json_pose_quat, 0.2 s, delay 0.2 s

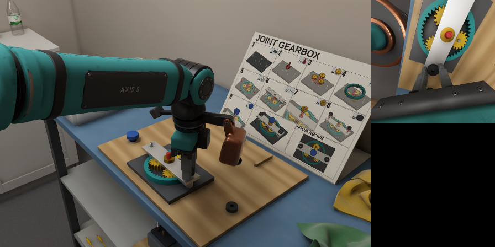R 504 -30 71, 0 0 -100, 95 30 0, 27. Camera -35 -408 591, 70 50 -51, 58 -81 -1
{"arm": {"position": [0.504, -0.030, 0.071], "rotation": [0.001, 0.592, 0.806, 0.000], "gripper": 0.027}}

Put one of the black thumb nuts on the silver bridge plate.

{"arm": {"position": [0.504, -0.029, 0.071], "rotation": [0.001, 0.888, 0.459, -0.001], "gripper": 0.017}}
